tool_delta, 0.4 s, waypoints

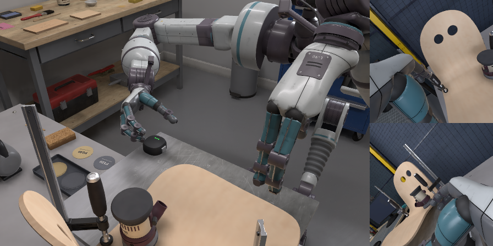R -83 523 774, 66 21 -72, -73 -6 -69, 90, tips 22 3 153, 30 113 155, 5 113 155. L 154 332 416, 0 100 0, 58 0 81, 119, tips 21 14 152, 30 -130 154, 6 -130 154. Camera 794, 0 55 83, 100 1 0

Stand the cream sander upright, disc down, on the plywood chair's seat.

R512500493490466498501t500500500i500500500m500500500 L500500500
